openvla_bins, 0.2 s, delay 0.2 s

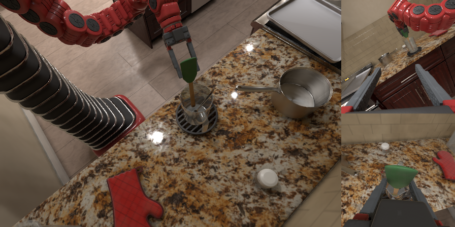R 61 -143 654, 36 91 21, -92 39 -9, 52. L -111 -620 925, 49 79 -36, -76 59 27, 80. Camera 1680, -11 -43 -90

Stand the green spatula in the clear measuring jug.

128 128 128 128 128 128 133 128 128 128 128 128 128 255
